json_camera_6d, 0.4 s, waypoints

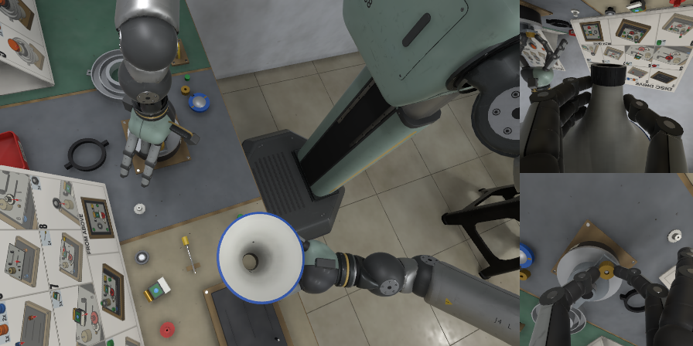R -219 -66 716, -20 34 92, -40 83 -39, 16, tips 0 -17 144, 23 92 137, 0 16 146, -23 94 136. L -11 154 585, -99 -12 -4, -9 91 -39, 38, tips 0 29 145, 23 -25 146, 0 -26 146, -23 -33 146. Base. Camera 766, 20 -34 -92
{"right": {"position": [-0.219, -0.066, 0.716], "rotation": [0.894, 0.448, 0.027, -0.403, 0.828, -0.389], "gripper": 0.016, "thumb": [0.000, -0.017, 0.144], "index": [0.023, 0.092, 0.137], "middle": [0.000, 0.016, 0.146], "ring": [-0.023, 0.094, 0.136]}, "left": {"position": [-0.011, 0.154, 0.585], "rotation": [-0.088, 0.387, 0.918, -0.094, 0.914, -0.394], "gripper": 0.038, "thumb": [0.000, 0.029, 0.145], "index": [0.023, -0.025, 0.146], "middle": [0.000, -0.026, 0.146], "ring": [-0.023, -0.033, 0.146]}, "base": [0.000, 0.000, 0.000]}

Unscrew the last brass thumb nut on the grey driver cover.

{"right": {"position": [-0.218, -0.066, 0.715], "rotation": [0.890, -0.332, 0.311, 0.410, 0.882, -0.231], "gripper": 0.001, "thumb": [0.000, -0.007, 0.140], "index": [0.023, 0.084, 0.142], "middle": [0.000, 0.000, 0.139], "ring": [-0.023, 0.083, 0.143]}, "left": {"position": [-0.011, 0.154, 0.585], "rotation": [-0.088, 0.387, 0.918, -0.094, 0.914, -0.394], "gripper": 0.023, "thumb": [0.000, 0.020, 0.142], "index": [0.023, -0.021, 0.145], "middle": [0.000, -0.019, 0.145], "ring": [-0.023, -0.027, 0.144]}, "base": [0.000, 0.000, 0.000]}
